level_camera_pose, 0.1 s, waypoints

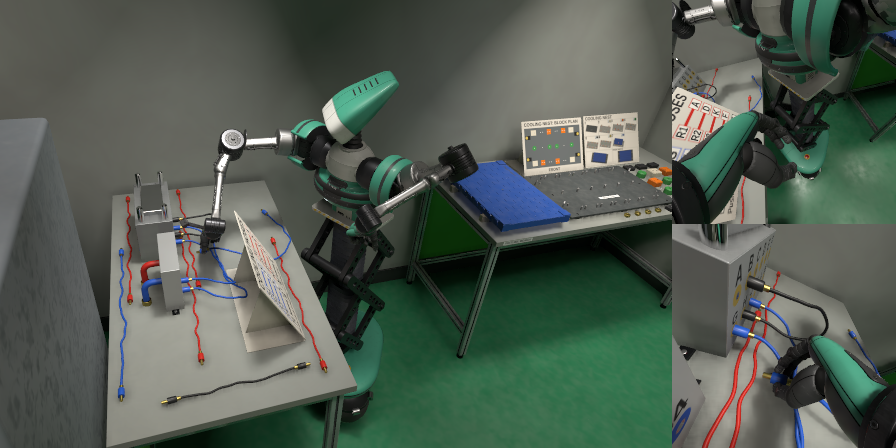R -417 1190 1534, -23 97 1, -12 -4 99, 13, tips 15 32 124, 23 58 126, 6 60 125, -11 43 56, -22 42 51. L 185 950 1298, 38 92 13, 50 -9 -86, 29, tips 15 -25 124, 24 -69 125, 7 -68 125, -10 -40 66, -21 -39 60. Base. Camera 2093, 4 56 83, 100 -8 0
R396797633477597501488496599013t500500500i500500500m500500500r500500500l500500500 L546738575538592513550491414029t500500500i500500500m500500500r500500500l500500500 B500500500

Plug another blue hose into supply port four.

R396805637474597502492496600001t502514496i499492497m500492497 L546738574538592513550491414029m500499500l500499499
